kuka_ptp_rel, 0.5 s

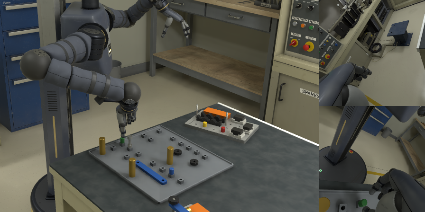R joints 79 116 -103 130 118 -70 -98, 198 -371 65, 0 0 -100, -17 99 0, 15, tips 15 26 124, 15 68 125, 6 43 74, -10 40 66, -21 39 59. L joints 49 68 -19 135 71 -101 50, 423 293 256, 0 0 -100, -100 0 0, 96, tips 15 12 123, 21 -106 124, 4 -106 125, -12 -107 122, -28 -104 102. Torso joints 561. Base. Camera 274 -1794 802, 4 91 -41, 100 -3 3

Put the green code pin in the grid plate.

R: PTP_REL {A1 -1.15, A2 -2.20, A3 -3.38, A4 -1.58, A5 -1.44, A6 3.79, A7 -1.59}
R: GRIP(15.2)
L: PTP_REL {A1 0.05, A2 -0.06, A3 -0.05, A4 -0.02, A5 -0.03, A6 -0.05, A7 0.00}
